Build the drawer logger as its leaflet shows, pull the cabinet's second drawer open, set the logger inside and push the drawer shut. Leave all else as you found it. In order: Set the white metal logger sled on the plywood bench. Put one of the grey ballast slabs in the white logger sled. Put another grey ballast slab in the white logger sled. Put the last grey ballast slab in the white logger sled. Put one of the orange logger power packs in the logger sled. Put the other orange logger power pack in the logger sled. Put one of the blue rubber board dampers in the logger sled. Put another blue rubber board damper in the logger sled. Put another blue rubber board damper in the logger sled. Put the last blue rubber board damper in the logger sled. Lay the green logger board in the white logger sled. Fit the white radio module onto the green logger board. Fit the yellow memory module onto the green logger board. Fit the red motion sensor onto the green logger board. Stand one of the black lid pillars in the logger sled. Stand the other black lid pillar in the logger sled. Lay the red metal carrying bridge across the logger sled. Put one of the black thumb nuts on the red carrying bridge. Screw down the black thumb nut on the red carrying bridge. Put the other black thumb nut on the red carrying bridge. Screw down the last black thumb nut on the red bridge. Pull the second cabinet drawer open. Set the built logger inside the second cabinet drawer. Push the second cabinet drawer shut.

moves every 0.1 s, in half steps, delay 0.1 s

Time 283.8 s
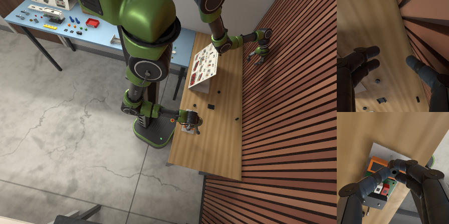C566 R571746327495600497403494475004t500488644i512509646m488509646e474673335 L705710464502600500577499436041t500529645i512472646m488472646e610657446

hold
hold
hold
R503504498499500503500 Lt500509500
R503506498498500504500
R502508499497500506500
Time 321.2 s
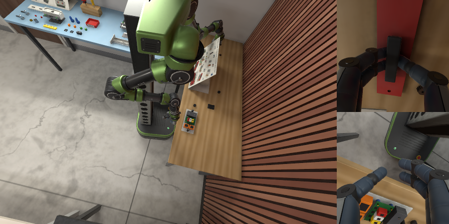C566 R535749344491599510462487592018t500482645i512517646m488517646e450669355 L658761562500600501598500480007t500512643i512488646m488488646e580690506

L498476498
L498464498
L498458498
L498466498
hold
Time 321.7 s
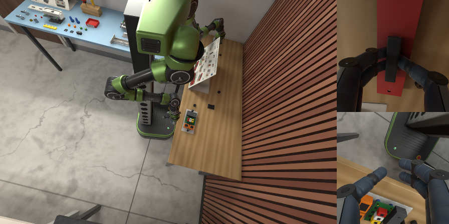C566 R535749344491599510462487592018t500482645i512517646m488517646e450669355 L658755562500600501598500480007t500512643i512488646m488488646e579690505

hold
L500494498
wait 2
Rt500497501i500503501m500503501
Rt500483505i500516505m500517505
Rt500467506i500534505m500534505
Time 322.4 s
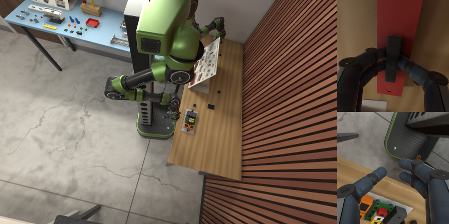C566 R535749344491599510462487592027t500477647i512521648m488521648e450669355 L658755562500600501598500480007t500512643i512488646m488488646e579690505

Rt500455501i500548500m500548500 Lt500484493i500517492m500517492
Rt500460496i500538496m500538496
Rt500474495i500526495m500526495
Rt500487496
Rm500506498
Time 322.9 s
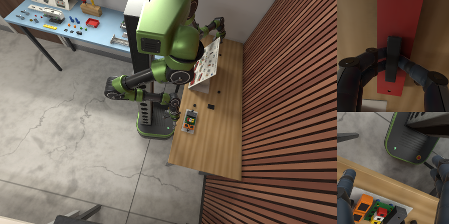C566 R535749344491599510462487592126t500426646i512572647m488572647e450669355 L658755562500600501598500480007t500512643i512488646m488488645e579690505

Ri500502499
R503500506506504497500t500508500i500492500m500492500
R508498521514512495500t500512500i500488500m500488500
R520494544525526492500t500512500i500489500m500489500
R530490570537542489500t500511499i500490499m500490499
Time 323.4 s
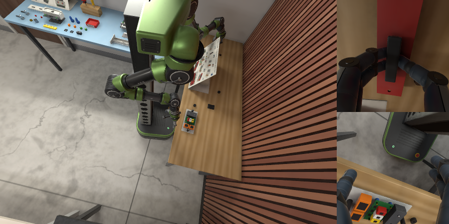C566 R536749346493599515465484592113t500434646i512564647m488564647e450669358 L658754562500600501598500480007t500512643i512488646m488488645e579690505

R538486591549554488500t500511499i500490499m500490499
R541482605557564491500t500511500i500490500m500489500
R541480607560570497500t500512500i500488500m500488500
R541478605561572505500t500513495i500488496m500488496
R539478597559574513500t500512491i500489493m500488492
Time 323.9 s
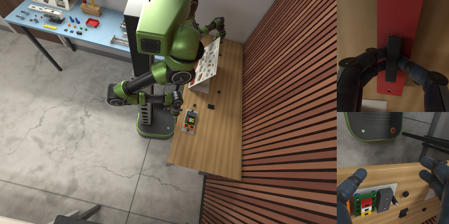C566 R545745367514586549505450586074t500454644i512545646m488545646e454673346 L658754562500600501598500480007t500512643i512488646m488488645e579690505

R538480591556574521500t500514485i500487485m500487485
R537482583553574528500t500512488i500488487m500488487
R538486573549574534500t500508494i500492493m500493494
R541490559544576540500t500501499i500500501m500500499
R548494546538576545500t500503499i500499499m500497499
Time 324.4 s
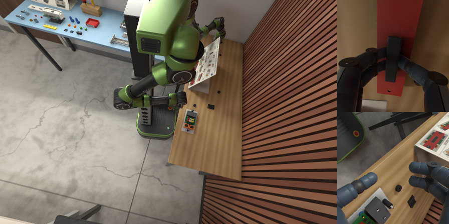C566 R553742384530570565553431549044t500469631i512530632m488530632e461681346 L658754562500600501598500480007t500512643i512488646m488488645e579690505

R561494535530578548500i500497498
R574496524522580546500t500505498i500495497m500495498
R593496512516582543500t500501500i500499499m500499500
R612494498511584539500i500499500
R632488489507586534500
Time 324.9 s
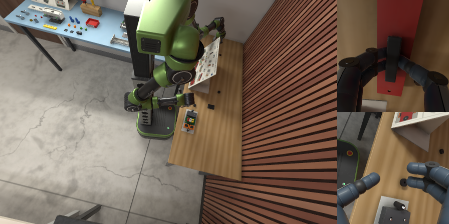C566 R567741389542571557585447503037t500473629i512528630m488527630e471691347 L658755562500600501598500480007t500512643i512488646m488488645e579690505

R647482483504590528500
R657478482502590522500
R663476484504590518500 Lt500485493i500518491
R664478488506590518500
R664482498512590519500
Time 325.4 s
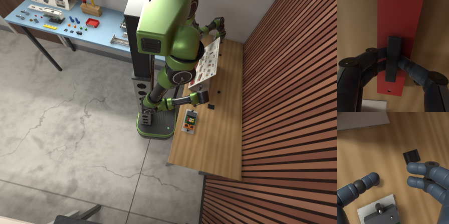C566 R602737385556579524575463445038t500472630i512527631m488527631e500706350 L658755562500600501598500480007t500512643i512489645m488488645e579690505

R662490512516590521500
R661498530518588527500
R653512553521586532500
R643526578524580540500
R623542602524574546500
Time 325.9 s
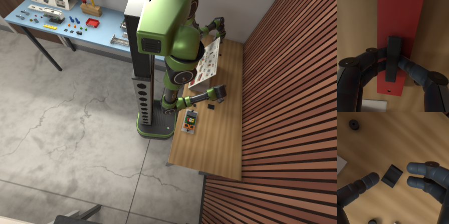C566 R631738390549587503539481410038t500472630i512527631m488527631e526711354 L658755562500600501598500480007t500512643i512489645m488488645e579691505

R602556618521566552500
R577564626517560557500
R551568626513552557500
R528566610508540549500
R511560579505528536500
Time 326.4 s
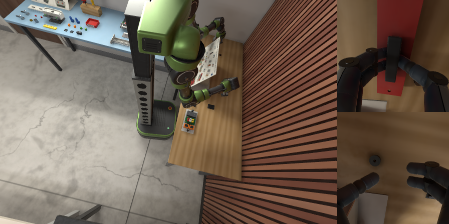C566 R650751416510599499497499400038t500472630i512527631m488527631e563703367 L658755562500600501598500480007t500512643i512489645m488488645e579691505

R502546548504516522500
R496528522
hold
R496504500
R498502498500500500500
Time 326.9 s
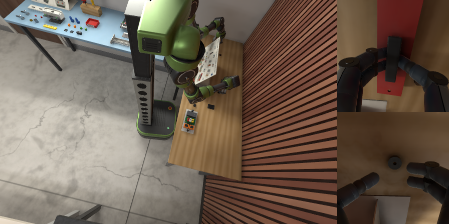C566 R650757422500600500489500401038t500472630i512527631m488527631e568700371 L658755562500600501598500480007t500512643i512489645m488488645e579691505

hold
Lt500485494m500518491
R498502498
R500516496
R501530494
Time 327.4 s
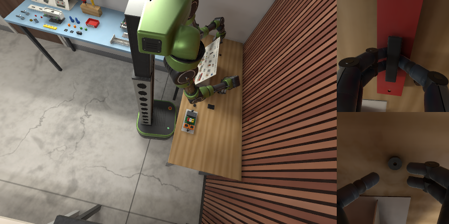C566 R650758422500600500489500401038t500472630i512527631m488527631e568700371 L658755562500600501598500480007t500512643i512489645m488489645e579691505

R501540492
R501540492
R499538494
R498532496
R496522498
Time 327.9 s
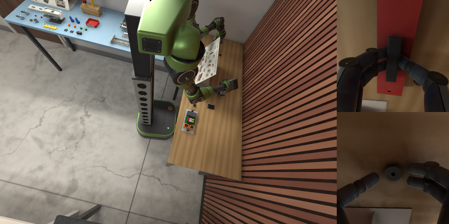C566 R651766421500600500489500401038t500472630i512527631m488527631e569700371 L658755562500600501598500480007t500512644i512489645m488489645e579691505

hold
hold
hold
Rt500504500i500496500m500496500
Rt500512500i500488500m500488500
Ri500488500m500488500
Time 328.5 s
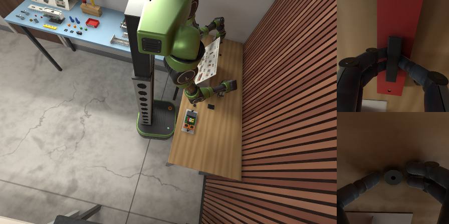C566 R650767421500600500489500401034t500474629i512525631m488525631e569700371 L658755562500600501598500480007t500512644i512489645m488489645e579691505

hold
Rt500502499i500498499m500498499
Rt500503498i500498498m500498498
Rt500504497
Rt500505498i500497498m500496498
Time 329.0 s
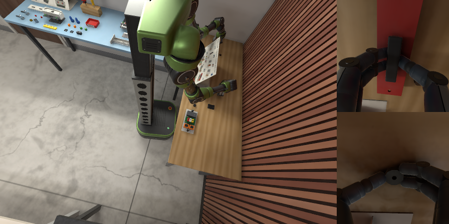C566 R650768421500600500490500401017t500483629i512517630m488517631e569700371 L658755562500600501598500480007t500512644i512489645m488489645e579691505

Ri500497499
Rt500504499
Rt500503499
hold
hold
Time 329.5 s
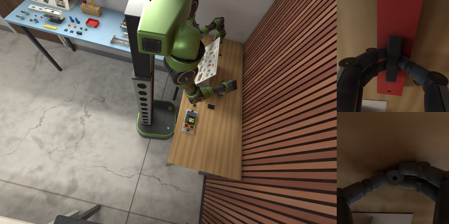C566 R650768421500600500489500401016t500484628i512517630m488517630e569700371 L658755562500600501598500480007t500512644i512489645m488489645e579691505

R498488498
R498478498
R498464498
R498460496
R498466496
hold
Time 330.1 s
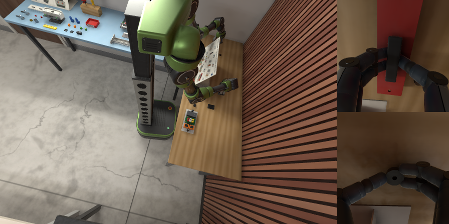C566 R650762421500600500489500401016t500484629i512517630m488517630e568700370 L658755562500600501598500480007t500512644i512489645m488489645e579691505

hold
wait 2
R498494500 L498492498
R498484500e506482501 L498482498e502484504
R498468498e506466501 L498466498e502466504
R498450498e506450501 L498448498e502450504
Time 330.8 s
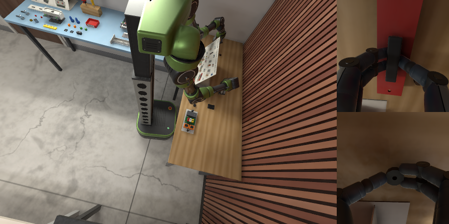C566 R650760421500600500490500401016t500484629i512517630m488517630e568699370 L658753562500600501598500480007t500512644i512489645m488489645e579689505

R496436498e504444502 L496434498e502444502
R496432498e504442502 L496430498e502442502
R498434498e504442502 L496432498e502442502
R498440498e506442501 L498436498e502440504
R498444498e506440501 L498442498e504440504
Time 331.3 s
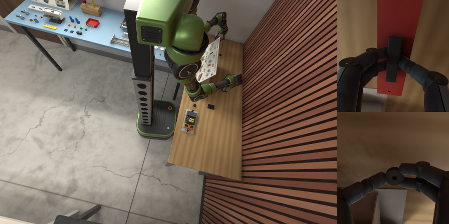C566 R650748421500600500490500401016t500484629i512517630m488517630e568688370 L658741562500600501598500480007t500512644i512489645m488489645e579678504

R498442498e506440501 L498438498e504440504
R498442498e506440501 L498440496e502440502
R498442498e506440501 L498440496e502440502
R498446498e506440501 L498444496e504440504
R498456498e506440501 L498454498e504440504
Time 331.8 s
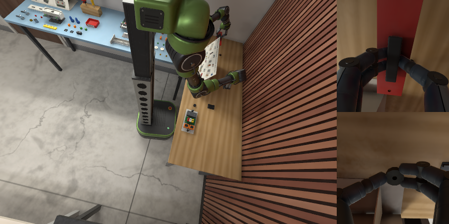C566 R650736421500600500490500401016t500484629i512517630m488517630e568676370 L658730562500600501598500480007t500512644i512489645m488489645e579667504

R498470498e506458501 L498468498e504456504
L498484498
hold
hold
R500502480495490492500 L508494479498506500500
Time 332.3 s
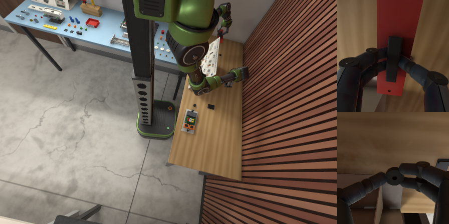C566 R650732421500600500490500401016t500484629i512517630m488517630e568671370 L658726562500600501598500480007t500512644i512489645m488489645e579662505

R505508459489480485500 L520494454498514502500
R510514429481466471500 L541494416499526506500
R516516404474454460500 L556494385499534508500
R516518386468444453500 L568494362499540512500
R516514378462436451500 L573494349499542512500
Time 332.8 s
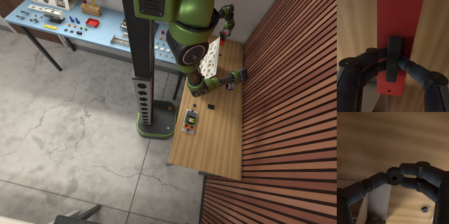C566 R653735410517598491508490401016t500484629i512517630m488517630e562674366 L665725549497600500594503466007t500512644i512489645m488489645e584661500

R512508381460432451500 L571494341499546512500
R508500385458430453500 L562492336499548512500
R503496391456428458500 L552490333501548512500
R499492398455426462500 L541492328501548512500
R492490402453424466500 L531496327501550512500
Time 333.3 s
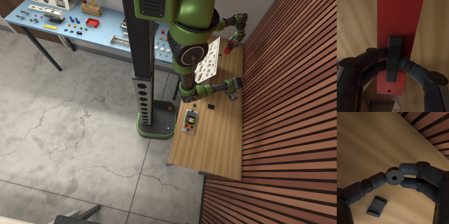C566 R657736386554582483543456421016t500484629i512517630m488517630e549679359 L679725517488599503578511438007t500512644i512489645m488489645e594659489

R486488407451422470500 L523498325501550512500
R476486414452422474500 L515498326501552510500
R471488418452422480500 L505498327503552510500
R463490423450420484500 L497496330503554510500
R458494427451420488500 L489494330503554510500
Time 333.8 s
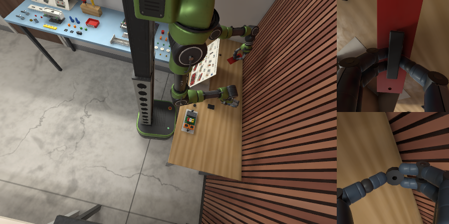C566 R654733369575566495562427471016t500484629i512517630m488517630e536681355 L683725483482598510550518415007t500513644i512490645m488490645e599658474

R450498430449420494500 L481494329501556508500
R444504431450420498500 L473496326501556508500
R437508427450420504500 L463500327501558508500
R435512421451420508500 L455502331501558506500
R432518416453420512500 L446504336501560506500
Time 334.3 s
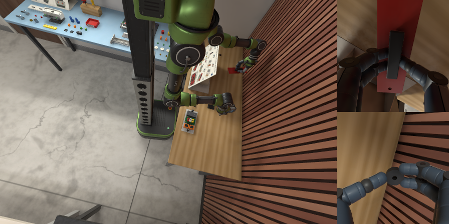C566 R644733355574566516559426532016t500484629i512517630m488517630e526681354 L679725448482597519512521403007t500513644i512490645m488490645e600658459

R430522412453420518500 L436506341498562504500
R429524402454420522500 L426510344498564504500
R426526392454422526500 L419514348496564504500
R427530376454422530500 L409518351494566503500i500516492m500516492
R432532363457426532500 L401520354492568503500
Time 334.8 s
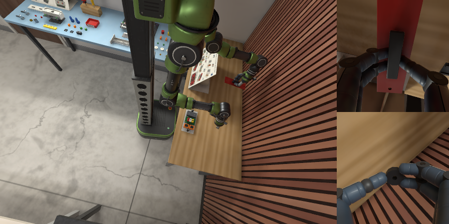C566 R630739335551581529535450579016t500484629i512517630m488517630e524681355 L666727416489596525469521407007t500513644i512490645m488490645e594660444

R437530353459430532500 L394520361490570501500
R445528346463436531500 L388520367488570501500
R454522341466444529500 L381524378484572499500
R466516338468452527500 L376524386480574500500
R476510335470458523500 L367526397476576498500
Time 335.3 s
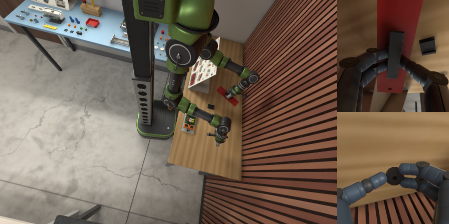C566 R618745305520595522500477597016t500484629i512517630m488517630e533681351 L645732389501598520429515432007t500513644i512490645m488490645e582665435

R482508335474464520500 L359522406474578498500
R484504335475468516500 L354518416470578497500
R484500335477474514500 L349510423469578495500
R486494341479478510500 L345506427473574492500
R489488350481482508500 L343504429479570494500
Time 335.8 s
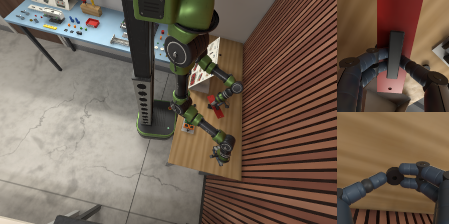C566 R614747271504600509479492597016t500484629i512517630m488517630e545679339 L617736369509600499403509476007t500513644i512490645m488490645e565673435

R492488380484486505500 L347514427492562495500
R492488412488492503500 L355528426502554496500
R496492450 L363540426510546497500
L376548432514538499500t500482492i500515493m500515493
L401548448514528501500
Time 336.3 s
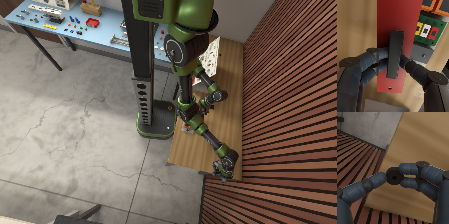C566 R612745251500600501472499596016t500484629i512517630m488517630e550676330 L588741354511599492402512516007t500513644i512490645m488490645e556673429

L431542468510518501500
L460528483
L482514496502504500500
hold
hold
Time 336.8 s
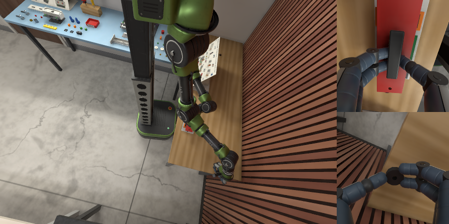C566 R612745250500600500472500596016t500484629i512517630m488517630e550676330 L577748348510599497404510527007t500513644i512490645m488490645e555670422

hold
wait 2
L496498502
R498496504 L496500504
hold
hold
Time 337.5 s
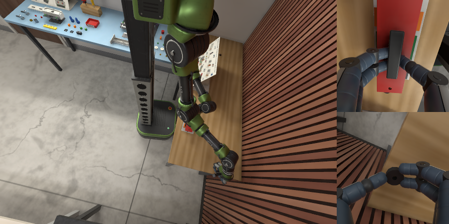C566 R612745250500600500472500596016t500484629i512517630m488517630e550676331 L576748348510599497404511527007t500513644i512490645m488490645e555670422

hold
hold
L502500504501500506500
L505502508501498512500
L507504509503498516500
Rt500504498m500497499 L507506511503498516500
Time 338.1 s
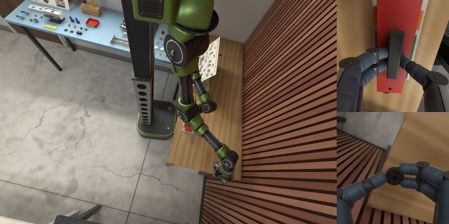C566 R612745250500600500472500596016t500484629i512517630m488517630e550676331 L577749348508600498404508527007t500513644i512490645m488490645e556670422

hold
hold
L498498502500500502500
L498498502
hold
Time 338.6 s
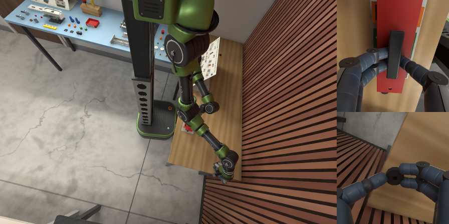C566 R612745250500600500472500596016t500484628i512517630m488517630e550676331 L577750349501600499404501526007t500513644i512490645m488490645e559668420

hold
L500502504
L500506504502500500500
L500510502
L498510502
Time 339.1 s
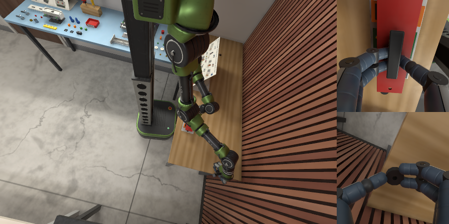C566 R612745250500600500472500596016t500484628i512517630m488517630e550676331 L578751350500600500404500526007t500513644i512490645m488490645e559668420

L498506500
hold
hold
L498498502t500481491m500514494
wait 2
L498502502
L498506502
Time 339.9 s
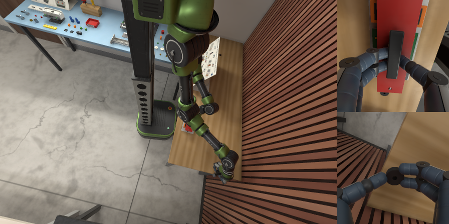C566 R612745250500600500472500596016t500484628i512517630m488517630e550676331 L578752349500600500404500526007t500513644i512490645m488490645e559667418

L498506502
hold
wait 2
L498496502
L498494502t500486493i500511495m500511495
Lt500495498i500504499m500504499
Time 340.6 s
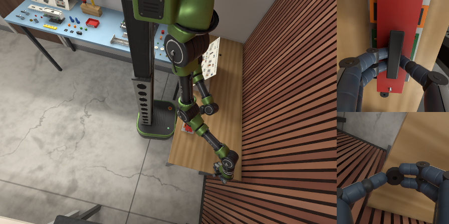C566 R612745250500600500472500596016t500484628i512517630m488517630e550676331 L578753349500600500404500526007t500513644i512490645m488490645e559667418

L498494502t500501500i500499500m500499500
Lt500502500i500498500m500498500
Lt500503500i500497499m500497499
Lt500504500i500496500m500496500
Lt500509501i500490501m500489501
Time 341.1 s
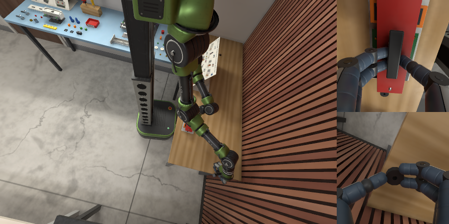C566 R612745250500600500472500596016t500484628i512517630m488517630e550676331 L578752349500600500404500526014t500517644i512486645m488486645e559667418

Lt500510500i500488501m500489501
Lt500506501i500492501m500492501
Li500497501m500497501
hold
L498492502t500499500
L498486502
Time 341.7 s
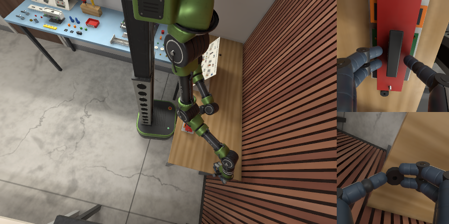C566 R612745250500600500472500596016t500484628i512517630m488517630e550676331 L578752349500600500404500526034t500526646i512476647m488475647e559667418

L498482502
L498480502
hold
hold
hold
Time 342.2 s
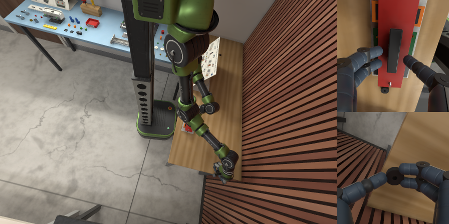C566 R612745250500600500472500596016t500484628i512517630m488517630e550676331 L578749349500600500404500526033t500525646i512476647m488476647e559668419

hold
R498496502 L498496502
R498486502e502488498 L498486502e500490500
R498470502e502472498 L496470502e500472500
R498454502e502456498 L496454502e500456498
R498446504e502446498 L496448502e500446498
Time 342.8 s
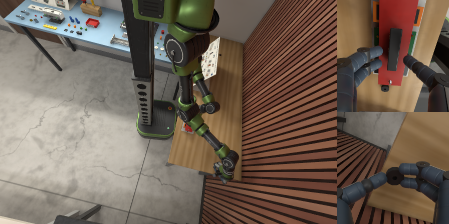C566 R612744250500600500472500596016t500484628i512517630m488517630e550675331 L578747349500600500404500526033t500525646i512476647m488476647e559666420

R496450504e502448498 L498452502e502448496
R498466502e502464498 L498468502e502462496
R498482502
hold
hold
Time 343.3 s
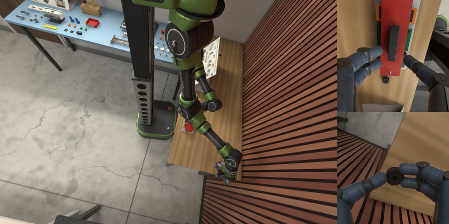C566 R612736251500600500472500596016t500484628i512517630m488517630e550666331 L577740349500600500404500526033t500525646i512476647m488476647e559658419

hold
hold
L498498504
B494501500
B481501501
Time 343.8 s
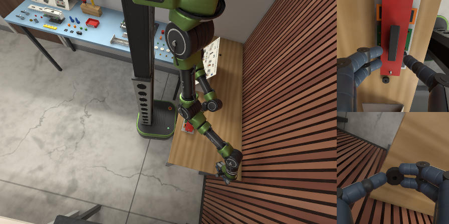C566 R612736251500600500472500596016t500484628i512517630m488517630e549666331 L577740349500600500404500526033t500525646i512476647m488476647e558658420

B465502502
B453503502
B445505502
B442505502
B446504502
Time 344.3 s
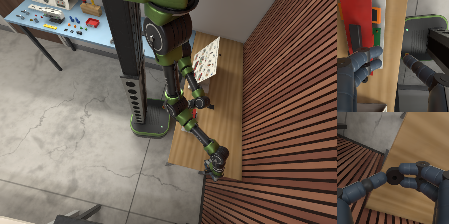C566 R590735255500600500471500596016t500484628i512517630m488517630e530667335 L555739353501600500403500526033t500525646i512476647m488476647e539659423

B455503502
B468502502
B483501501
hold
hold
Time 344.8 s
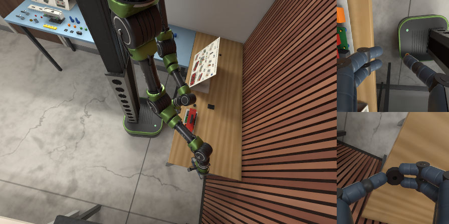C566 R574735258500600500471500596016t500484628i512517630m488517630e511666337 L538739356501600500403501525033t500525646i512476647m488476647e519658426

hold
hold
hold
hold
hold
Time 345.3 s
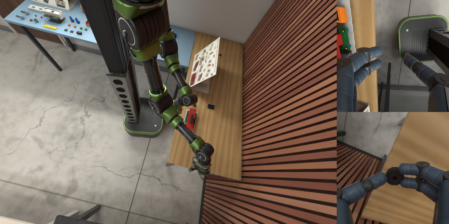C566 R575735258500600500471500596016t500484628i512517630m488517630e511667337 L539739356500600500403500525033t500525646i512476647m488476647e519658426

hold
hold
R502496524500494500500 L517490511498494498500
R502490550500488500500 L536480519498486496500
R503486590500478500500 L561464538495476492500
